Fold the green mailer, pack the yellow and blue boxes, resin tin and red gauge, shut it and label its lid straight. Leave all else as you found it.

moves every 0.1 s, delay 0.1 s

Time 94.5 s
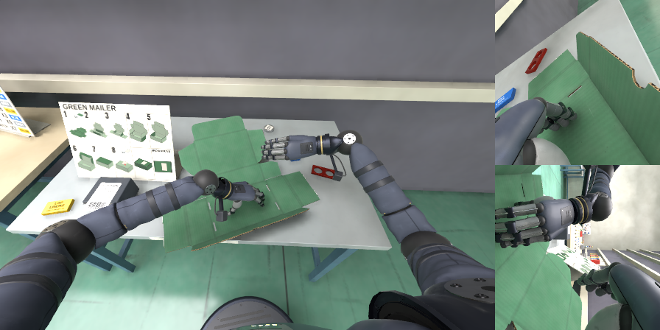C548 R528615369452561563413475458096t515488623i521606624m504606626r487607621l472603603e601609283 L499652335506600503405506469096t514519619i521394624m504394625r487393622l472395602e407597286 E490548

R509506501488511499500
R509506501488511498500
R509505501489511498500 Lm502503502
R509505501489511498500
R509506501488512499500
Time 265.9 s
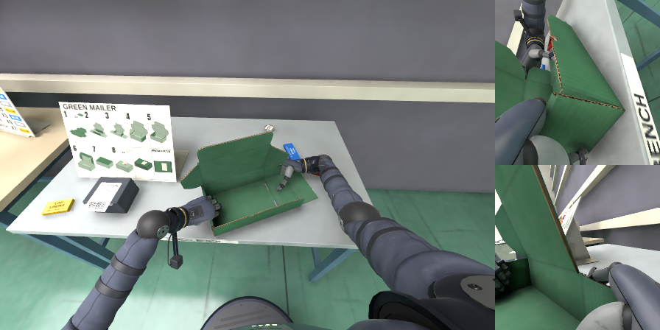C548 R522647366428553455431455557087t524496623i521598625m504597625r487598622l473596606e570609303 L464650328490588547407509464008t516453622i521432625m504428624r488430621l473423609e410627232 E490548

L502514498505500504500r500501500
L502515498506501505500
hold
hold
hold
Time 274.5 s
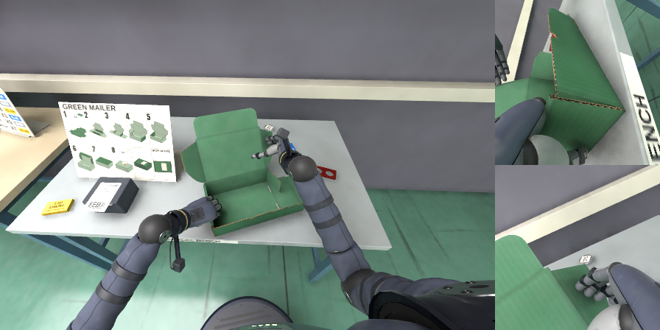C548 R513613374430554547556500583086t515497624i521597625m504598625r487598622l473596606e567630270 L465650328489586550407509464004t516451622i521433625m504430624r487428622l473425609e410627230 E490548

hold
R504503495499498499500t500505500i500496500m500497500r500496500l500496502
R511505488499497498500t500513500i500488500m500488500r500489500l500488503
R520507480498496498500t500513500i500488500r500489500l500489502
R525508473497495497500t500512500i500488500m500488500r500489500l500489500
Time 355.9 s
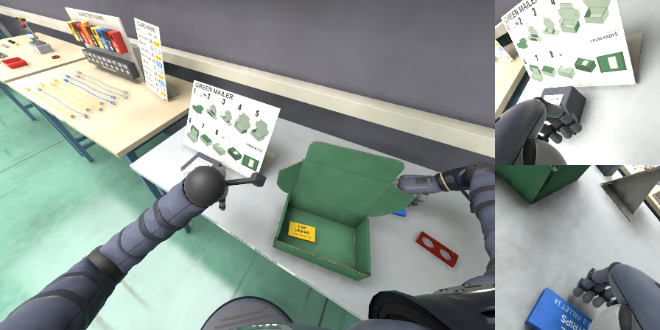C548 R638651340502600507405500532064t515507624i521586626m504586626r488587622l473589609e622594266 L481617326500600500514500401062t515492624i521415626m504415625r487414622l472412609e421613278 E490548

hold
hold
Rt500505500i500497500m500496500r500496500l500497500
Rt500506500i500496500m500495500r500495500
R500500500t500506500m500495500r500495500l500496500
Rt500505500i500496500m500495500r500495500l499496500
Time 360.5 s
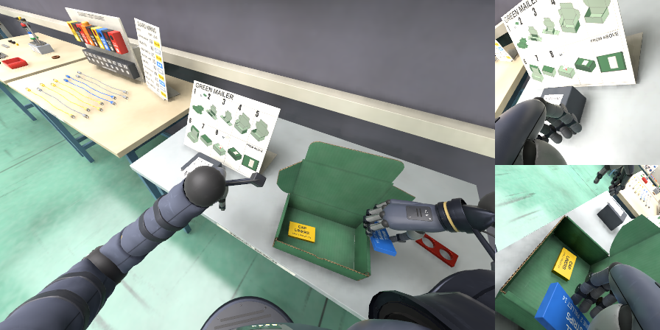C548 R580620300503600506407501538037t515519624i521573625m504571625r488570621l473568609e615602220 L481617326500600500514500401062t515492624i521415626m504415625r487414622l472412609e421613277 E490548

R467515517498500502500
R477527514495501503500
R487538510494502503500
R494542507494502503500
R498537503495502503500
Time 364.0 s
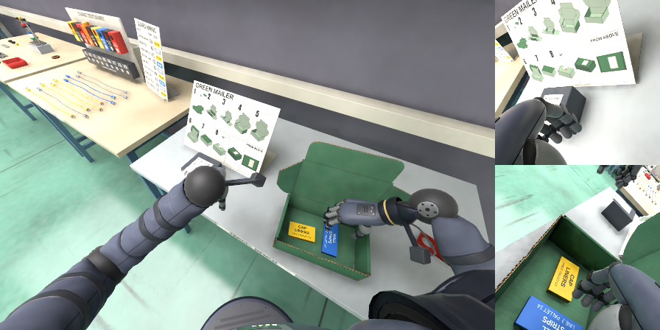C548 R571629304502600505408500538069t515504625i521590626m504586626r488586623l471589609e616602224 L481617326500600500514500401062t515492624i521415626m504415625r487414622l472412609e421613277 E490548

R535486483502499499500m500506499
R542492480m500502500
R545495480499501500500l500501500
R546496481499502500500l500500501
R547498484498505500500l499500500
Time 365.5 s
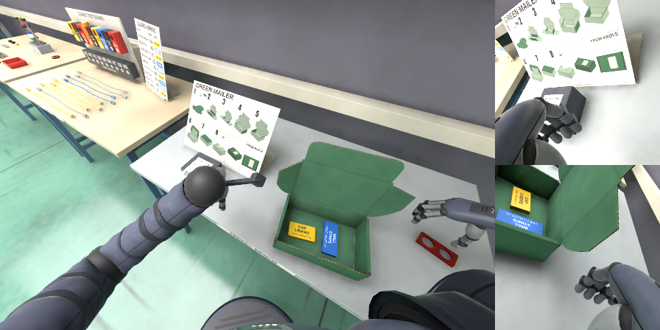C548 R630624305499600500438500578076t515501625i521592625m504592625r488593621l473594607e619596219 L481617326500600500514500401062t515492624i521415626m504415625r487414622l472412609e421613277 E490548

R519500534501517499500
R517500535501516499500
R515501537500516500500
R510502541500516500500
R505503545501516500500
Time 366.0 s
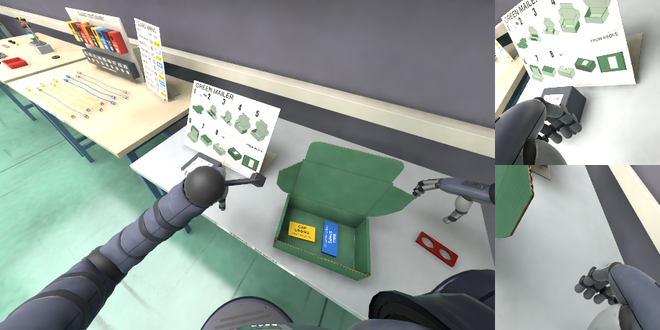C548 R639625325499600499464500593076t515501625i521592625m504592625r488593621l473594607e624594232 L481617326500600500514500401062t515492624i521415626m504415625r487414622l472412609e421613277 E490548

R503503548501516500500
R502503549500516500500
R500503550500516500500e509483534
R499503550501516500500
R499503549501515500500
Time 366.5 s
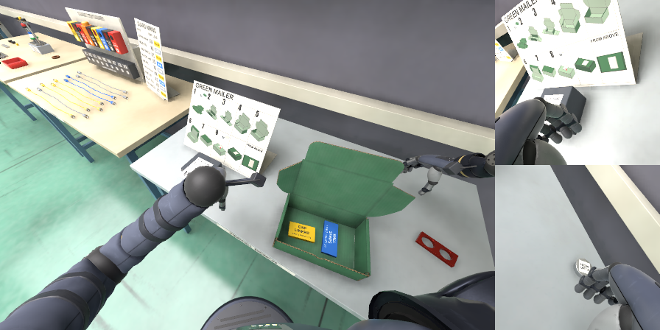C548 R640627351498600499494501600076t515501625i521592625m504592625r488593621l473594607e629586251 L481617326500600500514500401062t515492624i521415626m504415625r487414622l472412609e421613277 E490548

R500503548501515501500
R501503546501515500500
R501503544501514500500
R499503540501513500500
R498502533501510500500
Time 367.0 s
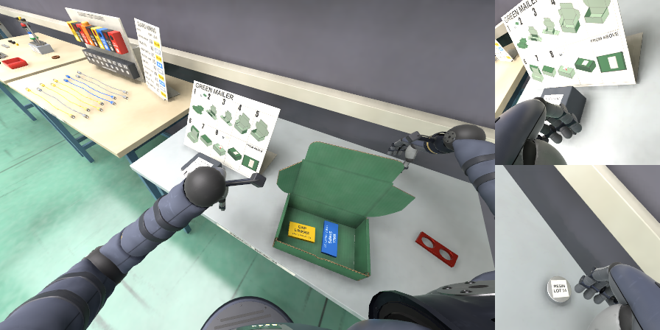C548 R641628375496600500520501598076t515501625i521592625m504592625r488593621l473594607e624584273 L481617326500600500514500401062t515492624i521415626m504415625r487414622l472412609e421613277 E490548

R498501522501506500500
R499501510
hold
R499500500
hold
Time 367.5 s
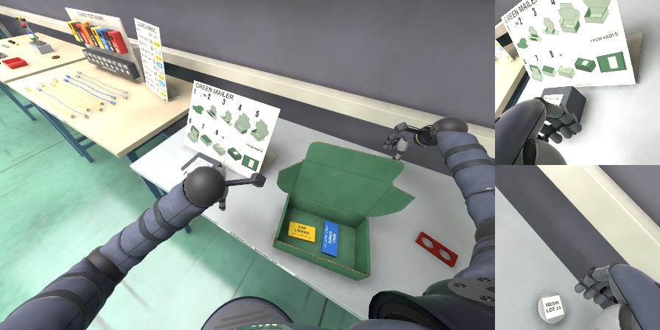C548 R641629381496600501525500597076t515501625i521592625m504592625r488593621l473594607e621586280 L481617326500600500514500401062t515492624i521415626m504415625r487414622l472412609e421613277 E490548

hold
hold
R499500500
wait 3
R499499500e504493498
Re508486497
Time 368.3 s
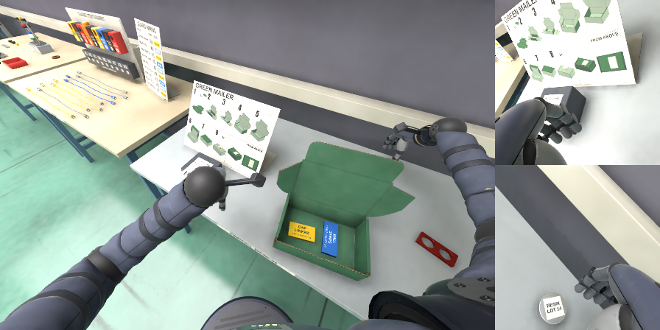C548 R641629381496600501525500597076t515501625i521592625m504592625r488593621l473594607e621585279 L481617326500600500514500401062t515492624i521415626m504415625r487414622l472412609e421613277 E490548

Re509483497
Re508483498
Re507483499
Re506484499
Re505485500
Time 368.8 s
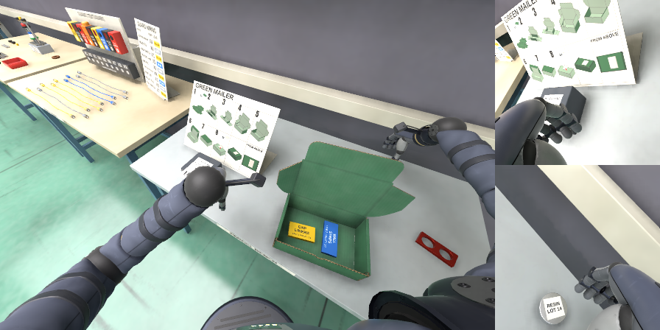C548 R641629381497600501525500597076t515501625i521592625m504592625r488593621l473594607e626576278 L481617326500600500514500401062t515492624i521415626m504415625r487414622l472412609e421613277 E490548

Re504487500
hold
hold
R500500500
hold
hold
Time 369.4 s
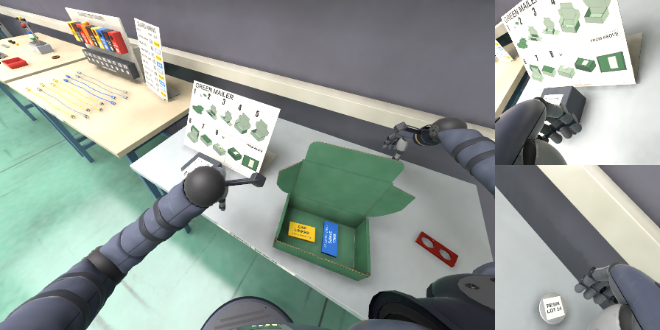C548 R641628381496600501525500597076t515501625i521592625m504592625r488593621l473594607e627572278 L481617326500600500514500401062t515492624i521415626m504415625r487414622l472412609e421613277 E490548

R500506505
R500514511
R500522519499501499500
R500527523
R499532521499500500500
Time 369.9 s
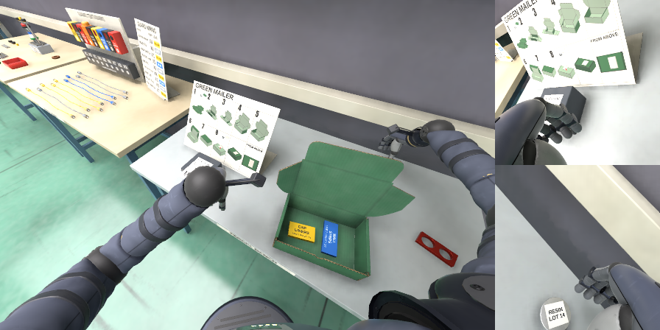C548 R641637388497600500526501597076t515501625i521592625m504592625r488593621l473594607e619579288 L481617326500600500514500401062t515492624i521415626m504415625r487414622l472412609e421613277 E490548

R500533515
R500528507500500499500
R500520502
R500510500
R500503500
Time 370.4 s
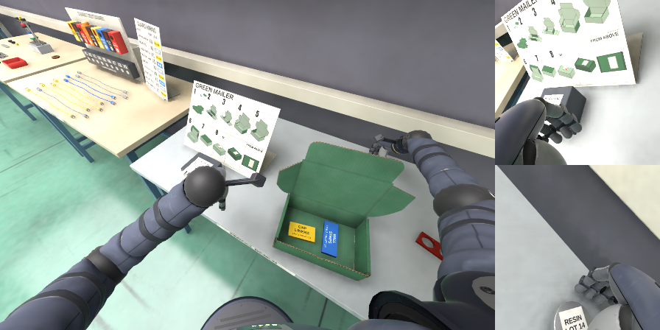C548 R641650392497600499526502597076t515501625i521592625m504592625r488593621l473594607e610584297 L481617326500600500514500401062t515492624i521415626m504415625r487414622l472412609e421613277 E490548

hold
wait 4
R501499499
hold
R500500500
hold
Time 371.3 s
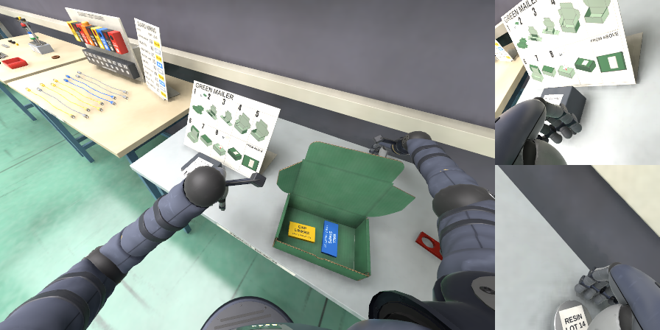C548 R641650392497600499526502597076t515501625i521592625m504592625r488593621l473594607e610584297 L481617326500600500514500401062t515492624i521415626m504415625r487414622l472412609e421613277 E490548

hold
R500501499
R500502499
R500502499
hold
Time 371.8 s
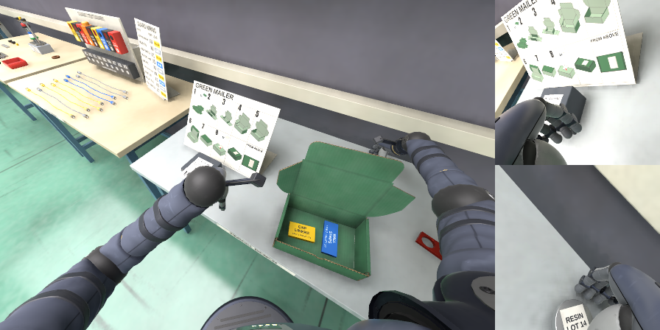C548 R641651392497600499526502597076t515501625i521592625m504592625r488593621l473594607e609584297 L481617326500600500514500401062t515492624i521415626m504415625r487414622l472412609e421613277 E490548

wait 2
Rt500504500i500493500m500495500r500494500l500496502
hold
Rt500504500i500494500m500495500r500494500l500496501
Rt500504500i500494500m500495500r500495500l500494501
Rt500504500i500494500m500495500r500495500l500494500
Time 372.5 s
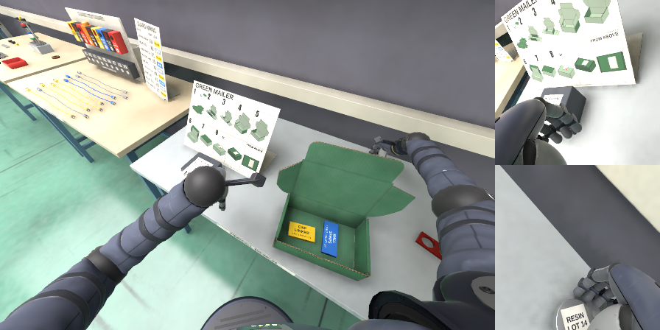C548 R641651392497600499526502597066t515505625i521585625m504587625r488586621l473589609e610584297 L481617326500600500514500401062t515492624i521415626m504415625r487414622l472412609e421613277 E490548

Rt500504500i500494500m500495500r500495500l500495500
Rt500504500i500495500m500495500r500495500l500496500
Rt499504500i500495500m500495500r500495500l500495500
Rt499504500i500495500m500495500r500495500l500495500
Rt499500500i500501500m500495500r500495500l500495500
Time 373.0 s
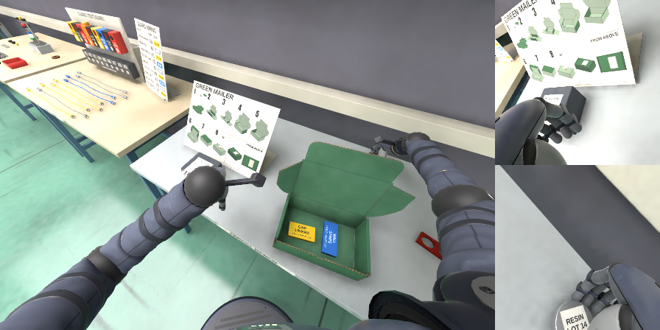C548 R641651392497600499526502597052t515510625i521576625m504579625r488578621l473580609e610584297 L481617326500600500514500401062t515492624i521415626m504415625r487414622l472412609e421613277 E490548

Ri499500500m500499500r500495500l500495500
Rt501507500i500497500r500496500
Rt501513499i500494499m500498499
Rt501516498i500493499m500496499
Ri500493499
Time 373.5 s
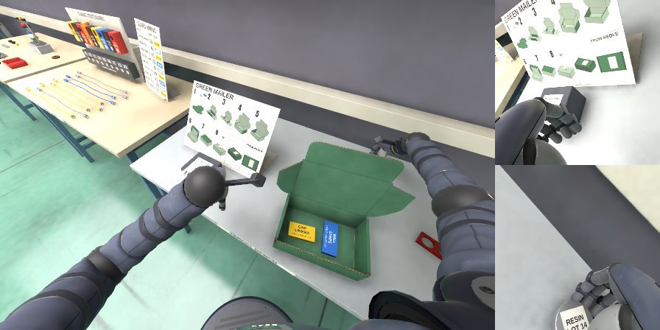C548 R641651392497600499526502597050t515512625i521576625m504578625r488572621l473574609e610584297 L481617326500600500514500401062t515492624i521415626m504415625r487414622l472412609e421613277 E490548

Rt501515498i500490499m500493499r500498500l500497500
hold
hold
R500492497
R500483493
R501476485500499500500
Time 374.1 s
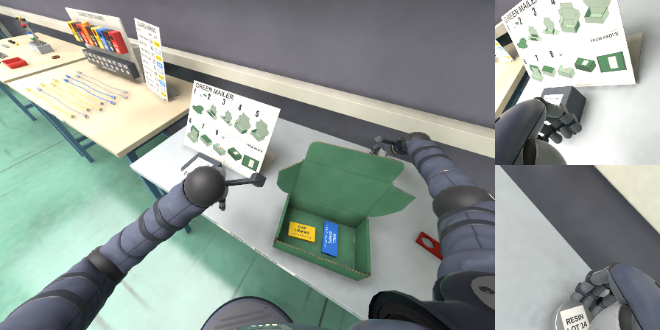C548 R641649391497600499526502597049t515513624i522575626m504577626r488570621l473572609e613583293 L481617326500600500514500401062t515492624i521415626m504415625r487414622l472412609e421613277 E490548

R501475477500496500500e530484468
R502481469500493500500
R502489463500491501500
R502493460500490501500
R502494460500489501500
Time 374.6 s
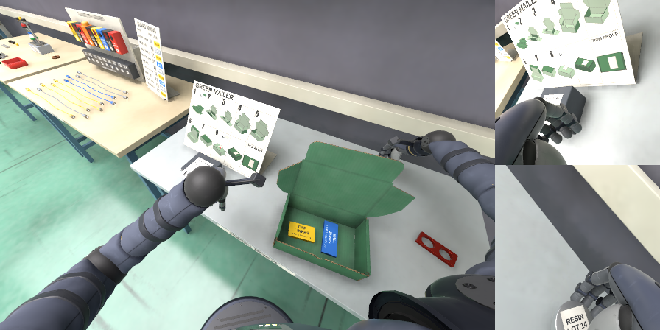C548 R642639376498600499515501599049t515512624i522575626m504577626r488570621l473572609e628573274 L481617326500600500514500401062t515492624i521415626m504415625r487414622l472412609e421613277 E490548

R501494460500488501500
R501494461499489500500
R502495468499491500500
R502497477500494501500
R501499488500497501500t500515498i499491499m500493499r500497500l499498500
